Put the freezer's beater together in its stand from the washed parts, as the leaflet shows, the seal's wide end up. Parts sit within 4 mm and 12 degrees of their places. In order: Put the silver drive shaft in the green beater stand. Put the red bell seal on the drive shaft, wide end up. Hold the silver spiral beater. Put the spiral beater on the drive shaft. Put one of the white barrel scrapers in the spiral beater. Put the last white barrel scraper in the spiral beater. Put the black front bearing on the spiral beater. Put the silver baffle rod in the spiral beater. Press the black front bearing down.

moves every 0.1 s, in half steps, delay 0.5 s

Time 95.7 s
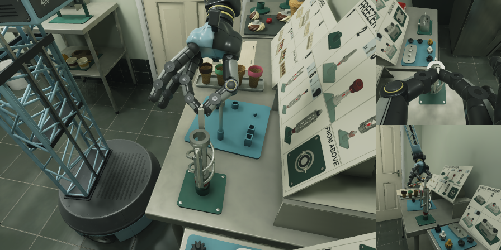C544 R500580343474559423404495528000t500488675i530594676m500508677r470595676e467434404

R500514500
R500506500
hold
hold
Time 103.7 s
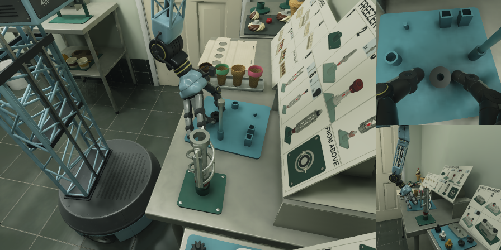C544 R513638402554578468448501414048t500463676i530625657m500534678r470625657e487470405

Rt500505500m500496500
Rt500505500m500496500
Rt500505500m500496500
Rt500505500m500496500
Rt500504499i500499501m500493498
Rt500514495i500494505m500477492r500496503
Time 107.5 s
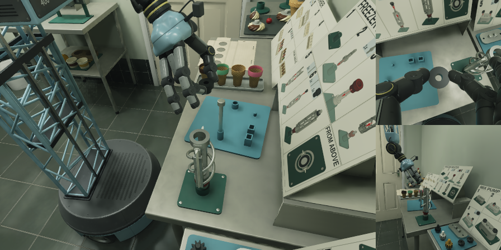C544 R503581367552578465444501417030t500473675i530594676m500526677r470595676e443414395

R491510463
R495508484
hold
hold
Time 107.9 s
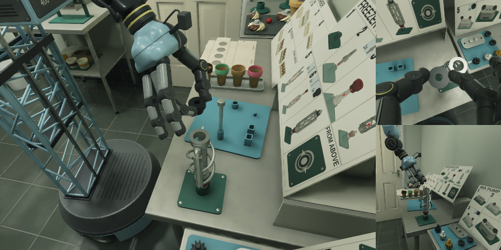C544 R496579343551578464441501419030t500473675i530594676m500526677r470595676e432414381

hold
hold
R502500498
R505500494
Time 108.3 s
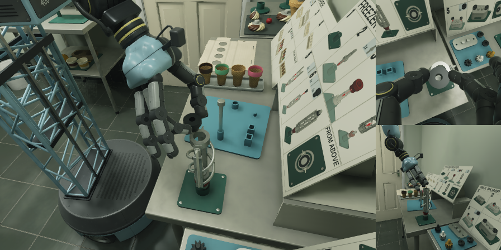C544 R494581336551578463440501420030t500473675i530594676m500526677r470595676e431415378

R507502493
R509502493
R509502493
R509500493
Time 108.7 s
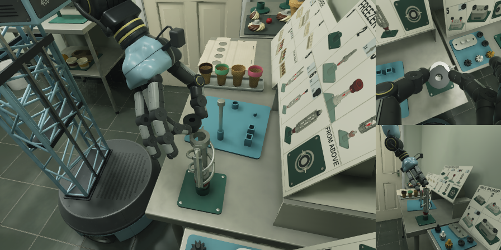C544 R494581336551578463440501420030t500473675i530594676m500526677r470595676e431415378

R507502493500502502500
R507502493
R507506495
R504508496
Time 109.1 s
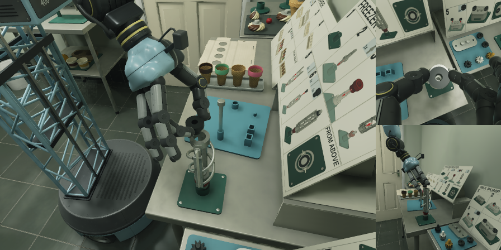C544 R496581334551578463440501420030t500473675i530594676m500526677r470595676e432416377

R502510498
R500510500
R500512502
R500512502
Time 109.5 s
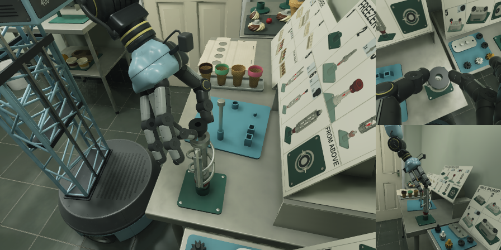C544 R497582333550578462439501421030t500473675i530594676m500526677r470595676e433417377

R500512500
R500510500
R500510500
R500510500
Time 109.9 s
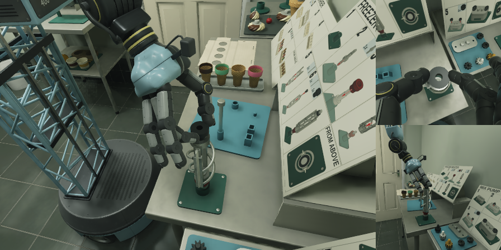C544 R497584333550578462439500421030t500473675i530594676m500526677r470595676e434419376

R500510500
hold
R500500500
hold
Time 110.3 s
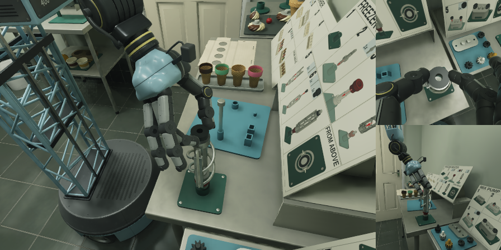C544 R497586333550578462439500421030t500473675i530594676m500526677r470595676e435420375

R500500500
hold
hold
hold
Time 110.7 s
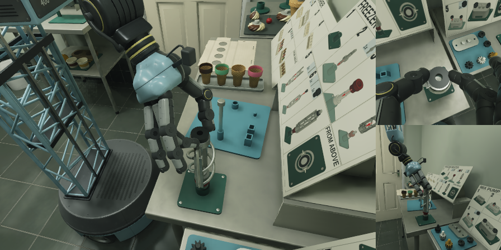C544 R497587333550578462439500421030t500473675i530594676m500526677r470595676e436421374

Rt500526490m500459481
Rt500513496m500479493
Rt500499500m500499500
Rm500501500
hold
Rt500500499
Rt500499500i500502499m500501500r500502499
Rt500494500i500506498m500504500r500505497
Rt500492500i500517491m500507500r500516491
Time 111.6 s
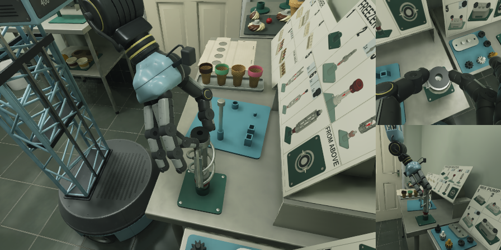C544 R497587333550578462439500421031t500472675i530594676m500527678r470595676e436421374

Ri500520489r500520488
Rt500496500i500519488m500503500r500517490
Ri500513490r500512492
Rt500500501i500508493r500509493
Ri500505496r500506495
Ri500505496m500499500r500504496
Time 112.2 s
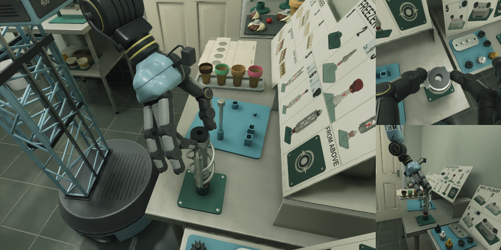C544 R497587333550578462439500421045t500465675i530605671m500533678r470605671e436421374

Ri500505496
R500496500
R500482502r500501499
R501466506t500503500m500499501
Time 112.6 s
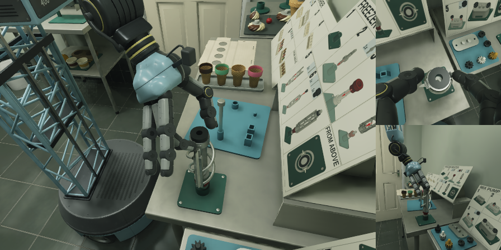C544 R497587333550578462439500421049t500463675i530619662m500535678r470620661e436421374

R503452516500498498500t500501500m500500501
R505450533498498498500t500508498i500497502m500489498r500498502
R509464553496496496500t500502500i500500499m500498500r500501500
R515486574496496496500t500504499i500501500m500494499r500500501
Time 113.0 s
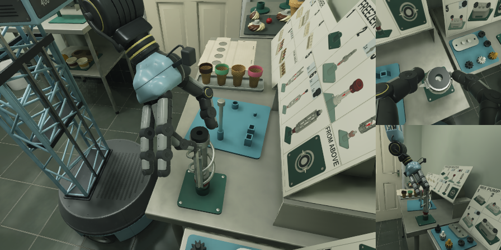C544 R497587333550578462439500421048t500463676i530624657m500534678r470624657e436420375

R520516590496494496500t500499501i500502498m500502501r500501499
R521536598495494493500
R521552602495494493500r500502498
R519558600495494493500
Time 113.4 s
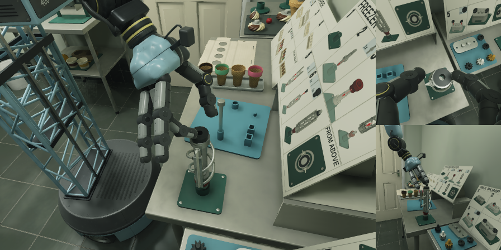C544 R498577337551577462440501420039t500467675i530623658m500529677r470624658e432413382

R519560598495494493500
R518558592495494491500e586568526
R517550582497496494500e576562527
R512542567496496496500e560554524
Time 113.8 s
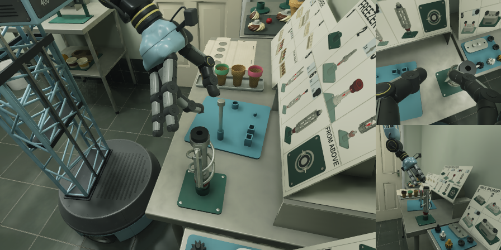C544 R502580353555574462443500418039t500467676i530624657m500530678r470622659e439415387

R510528547498498496500e543540516
R505520531498498496500
R503508514
hold
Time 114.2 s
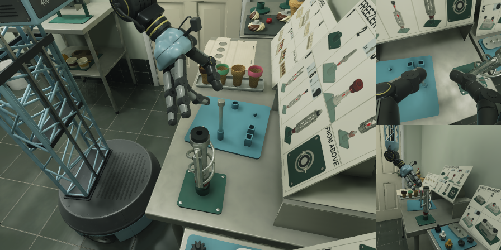C544 R506593375561570462447500415040t500467676i530624657m500530678r470623658e459430393

hold
R507508495
R515516489
R519524486
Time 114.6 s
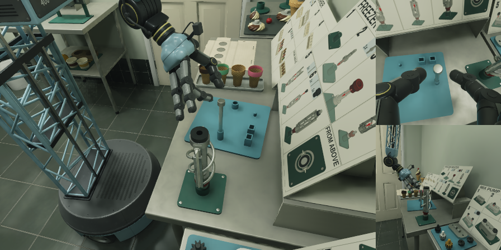C544 R508598383563568462448500415040t500467676i530624657m500530678r470623658e465436395

R519524486
R517522488
R515518489
hold
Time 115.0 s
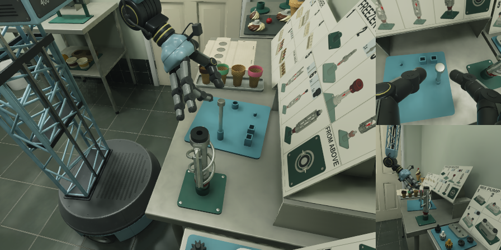C544 R509599383563568462448500414040t500467676i530624657m500530678r470623658e467438394

R502504498
hold
hold
Rt500504500m500496500r500501499
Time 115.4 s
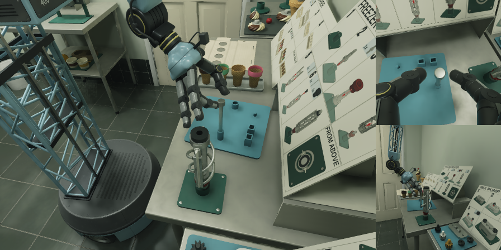C544 R512603381563568462448500414040t500467676i530624657m500530678r470623658e469442393

Rt500506500m500495500
Rm500495500
Rt500506500m500495500r500502498
Rt500506500m500495500
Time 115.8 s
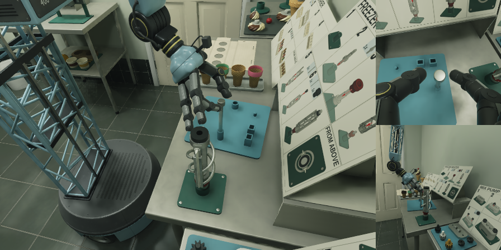C544 R513605380563568462448500414040t500467676i530624657m500530678r470623658e469443392

Rt500506500m500495500
Rt500506500m500495500
Rt500506500m500495500
Rt500501500m500499500
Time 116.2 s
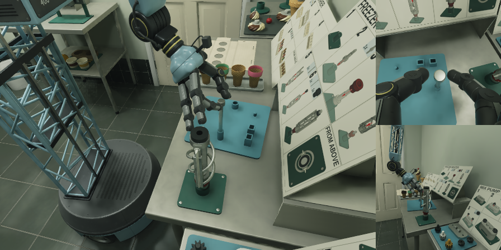C544 R513605380563568462448500414030t500472676i530624657m500525678r470622659e469443392

Rt500510496i500499502m500483493r500501499
Rt500520491i500496504m500467484r500498502
Rt500528485i500493506m500458475r500494505
R500490500i500493506m500459476r500492506
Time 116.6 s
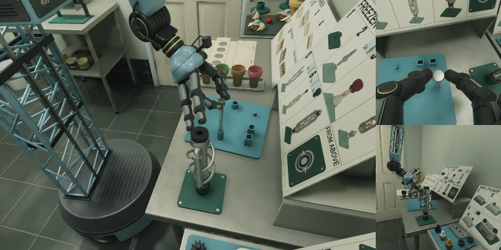C544 R513605380563568462448500414018t500479677i530624657m500520679r470622660e469443392

R500476500t500528486i500492506m500458476r500491506
R500460500t500527487i500492506r500493505
R498448502i500492506r500492505
R498448502i500492505r500492505
R500458500i500492505
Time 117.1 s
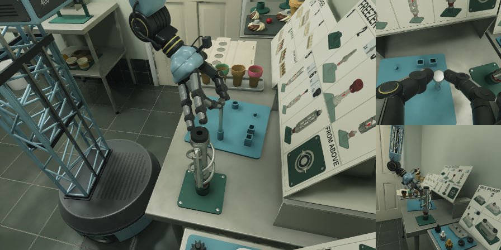C544 R513605380563568462448500414014t500480675i530621660m500518678r470619662e469443392

R500474500i500492505r500495503
Ri500492504r500496502
hold
hold
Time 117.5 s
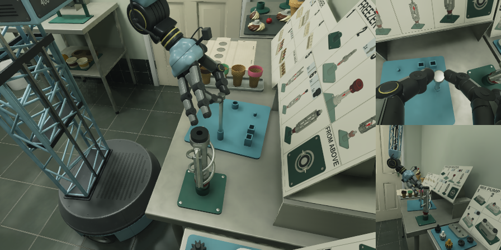C544 R513597380563568462448500415014t500481675i530611668m500518678r470607670e464434395

R497488490i500495502r500497501
R492472479
R485452464500502500500
R482436456r500497501
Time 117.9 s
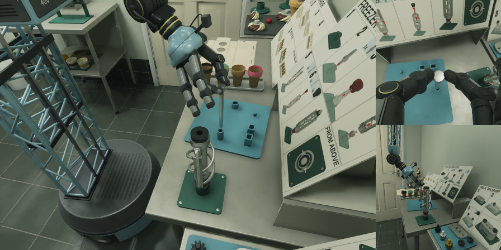C544 R513592380563568462448500414014t500481675i530602673m500518678r470602674e461430396

R481418446500504500500
R477408440500504502500
R474402435502506502500
R474400435
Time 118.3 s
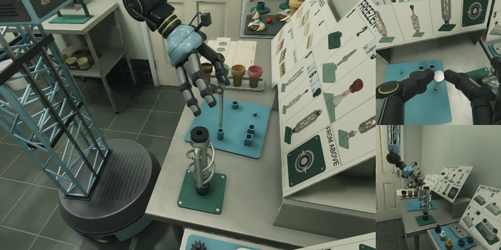C544 R513590378563568462448500415014t500481675i530596676m500518678r470598675e459428395

R476402434500504500500
R474408429500504500500
R473416425500506500500
R469426419500506500500
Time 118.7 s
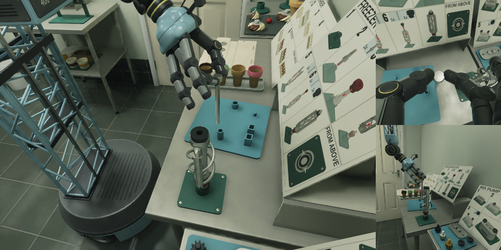C544 R509575368562568460446500416014t500481675i530595676m500518678r470595676e444414396

R471450421500506500500
R475472427
R481492446500504502500
R485502463
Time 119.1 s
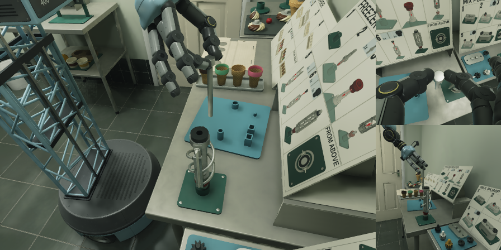C544 R503553353560568459443500418014t500481675i530595676m500518678r470595676e419398400

R493502483
hold
hold
R500500502
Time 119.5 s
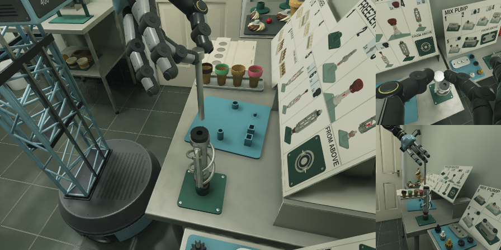C544 R497544337559569457440500420014t500481675i530595676m500518678r470595676e410395398

hold
R500502498
R502504496
R506506497
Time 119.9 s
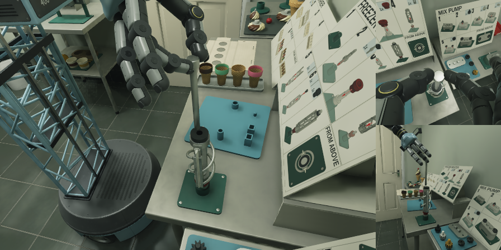C544 R496545334558569456440500420014t500481675i530595676m500518678r470595676e410396397

R506508497
R504508498498502500500
R502510498
R502510500
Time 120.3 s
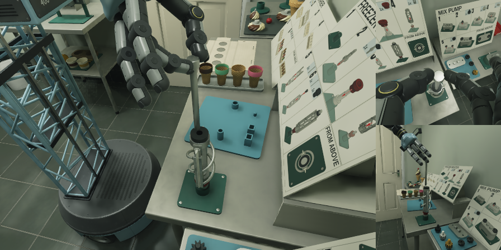C544 R496545334558569456440500420014t500481675i530595676m500518678r470595676e411396397

R500510500
R500510500
R500510502
R500508502
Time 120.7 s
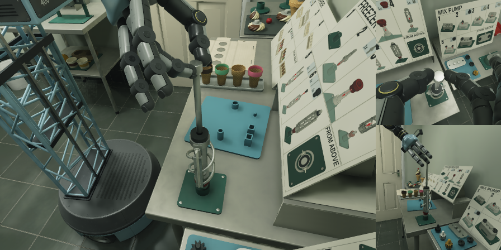C544 R497547333557568455439499421014t500481675i530595676m500518678r470595676e413397396

hold
hold
hold
R500500500
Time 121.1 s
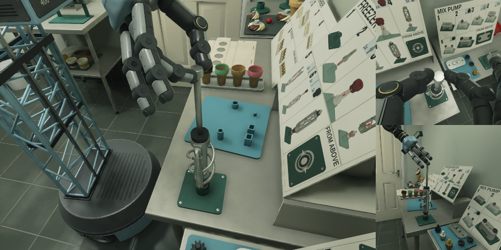C544 R497549333557568455439499421014t500481675i530595676m500518678r470595676e415398394

R500502500
R500514500
R500532500
R500554500e539532467
R500572500500498500500e548544458
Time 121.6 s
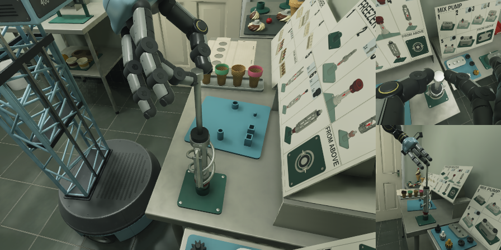C544 R497550333557568455439499421014t500481675i530595676m500518678r470595676e415399394

R500580500e553554451
R500582500
R500578500
R500574502
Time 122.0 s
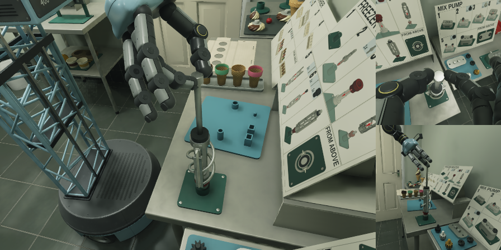C544 R497554333557568455439499421014t500481675i530595676m500518678r470595676e420402390

R498556502
R498538502
R498518500
hold
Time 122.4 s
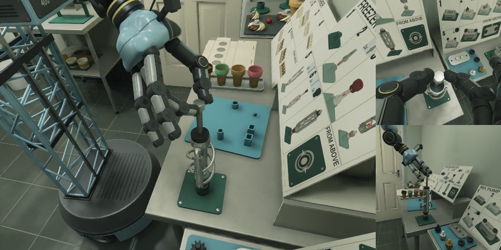C544 R497569333558568456440499420014t500481675i530595676m500518678r470595676e428411382

hold
hold
hold
hold
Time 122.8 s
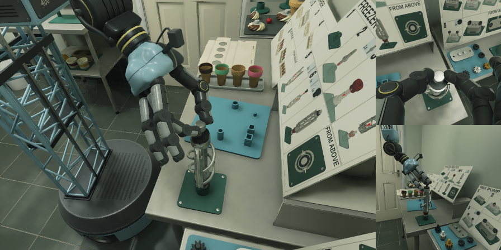C544 R497581333558568455440499420014t500481675i530595676m500518678r470595676e435421374

R500502500
R500506500
R500508500
R500506500
R500506500
R500508502
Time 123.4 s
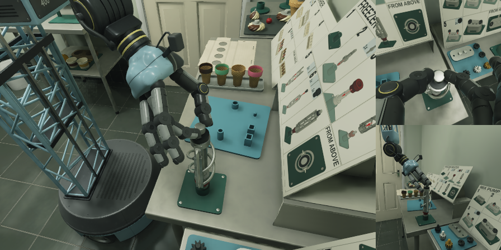C544 R497582333558568455440499420014t500481675i530595676m500518678r470595676e435421374

R500498500
hold
R500500500
hold
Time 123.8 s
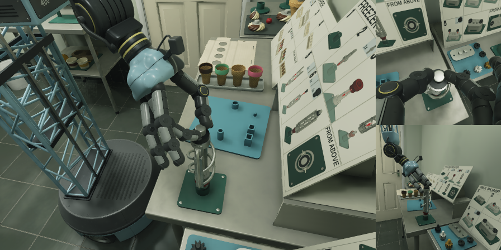C544 R497583333558568455440499420014t500481675i530595676m500518677r470595676e436422373

hold
hold
Rt500520491m500467483
Rt500507498m500488496
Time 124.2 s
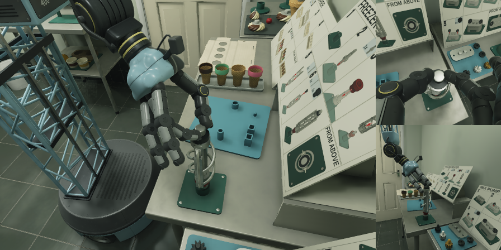C544 R497583333558568455440499420014t500481675i530595676m500518678r470595676e436422373

Rt500499500m500500501
Rm500501500
hold
Rt500500499m500500499
Rt500498499m500502499
Rt500493500i500510495m500506500r500510495
Rt500490500i500519489m500508500r500519489
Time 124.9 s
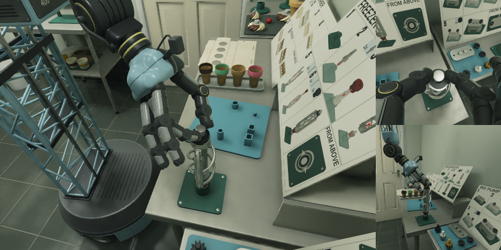C544 R497583333558568455440499420017t500479676i530595676m500520678r470595676e436422373

Rt500493500i500520488m500505500r500520488
Rt500497500i500518488r500518488
Ri500513491r500511492
Rt500500501i500508494r500508494
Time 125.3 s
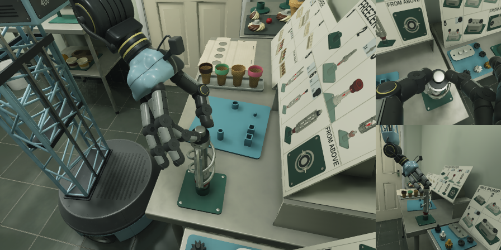C544 R497583333558568455440499420023t500477675i530596675m500523678r470597675e436422373

Ri500504496
Rr500503498
Ri500501499
Ri500503497
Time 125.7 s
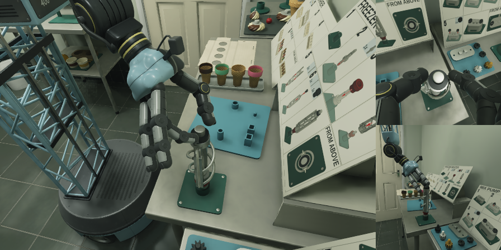C544 R497583333558568455440499420034t500470675i530618662m500528678r470618662e436422373

Ri500503497r500502498
Ri500505496
R500490502
R500472502i500505496
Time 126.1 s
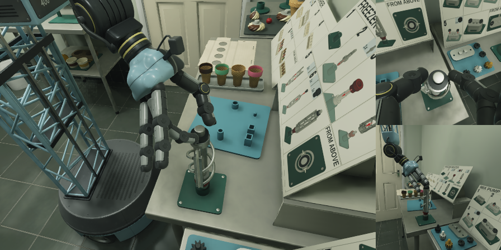C544 R497583333558568455440499420034t500470676i530620661m500528678r470624658e436422373

R499450512t500496500m500504501
R495436534t500495500m500505501
R491436555t500495500m500505500
R489448573
R490464569
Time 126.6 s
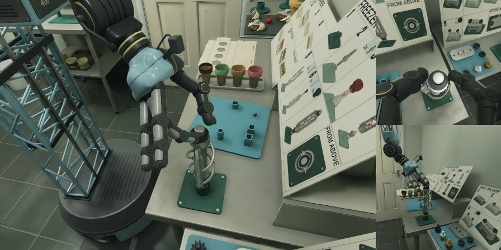C544 R497582333558568455440499420034t500470676i530623659m500528678r470623659e436422374

R493478554
R497486530
hold
R500498502
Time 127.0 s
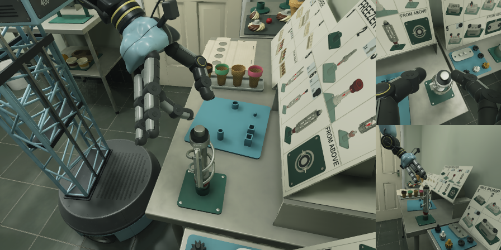C544 R496570341558568455440499420043t500466676i530625657m500532678r470623659e430412383

hold
R500500500
hold
hold
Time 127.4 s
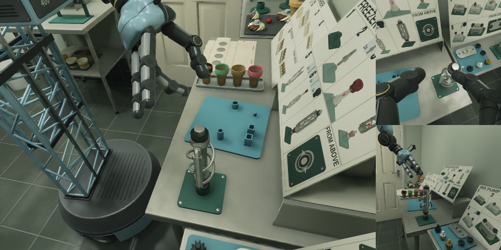C544 R495566350558568455440499420045t500465676i530625657m500533678r470623659e428406392

hold
hold
hold
hold
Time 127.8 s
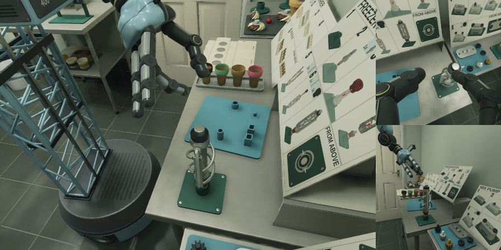C544 R495566350558568455440499420045t500465676i530625657m500533678r470623659e428406392

hold
hold
hold
hold
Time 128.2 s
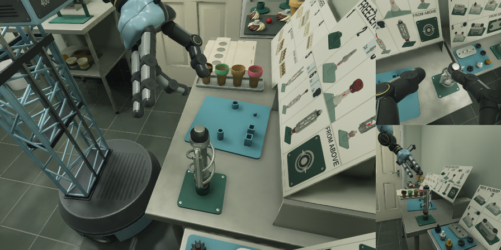C544 R495566350558568455440499420045t500465676i530625657m500533678r470623659e428406392

done
